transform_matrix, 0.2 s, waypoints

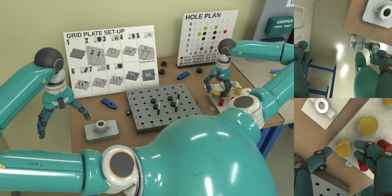R 366 -394 45, -1 -1 -100, -86 -51 1, 43, tips 0 -31 146, 12 29 147, -12 29 147. L 339 298 189, 0 1 -100, 0 -100 -1, 126, tips 0 75 145, 12 -74 147, -12 -74 147. Base. Camera -269 360 787, 65 -39 -65, -49 -87 3
right matrix: 0.507 -0.862 -0.009 0.366 -0.862 -0.507 -0.007 -0.394 0.002 0.011 -1.000 0.045; gripper: 0.043; thumb: 0.000 -0.031 0.146; index: 0.012 0.029 0.147; middle: -0.012 0.029 0.147
left matrix: 1.000 0.000 -0.001 0.339 0.000 -1.000 0.006 0.298 -0.001 -0.006 -1.000 0.189; gripper: 0.126; thumb: 0.000 0.075 0.145; index: 0.012 -0.074 0.147; middle: -0.012 -0.074 0.147
base: 0.000 0.000 0.000

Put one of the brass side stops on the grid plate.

right matrix: 0.507 -0.862 -0.008 0.366 -0.862 -0.507 -0.007 -0.394 0.002 0.010 -1.000 0.040; thumb: 0.000 -0.030 0.146
